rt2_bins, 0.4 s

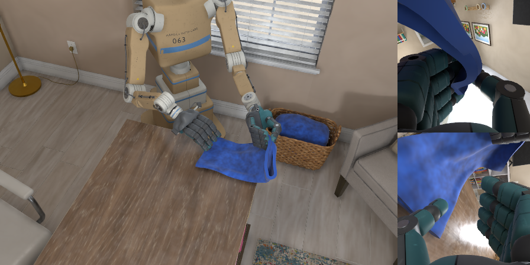R 756 -207 883, 82 41 -40, 46 -5 89, 54, tips 0 -41 181, 43 38 184, 14 38 184, -14 38 184, -43 38 184. L 926 -19 980, 94 -30 14, 26 94 24, 1, tips 0 17 181, 43 -9 184, 14 -10 184, -14 -9 184, -43 -9 184. Camera 1728 -751 2145, -61 31 -73, 45 89 0

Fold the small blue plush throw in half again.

0 128 128 128 128 128 128 168 128 128 128 128 128 128 128 128 128 128 128 128 128 128 128 129 146 125 123 122 144 255 128 128 128 128 128 128 128 128 128 128 128 128 128 128 128
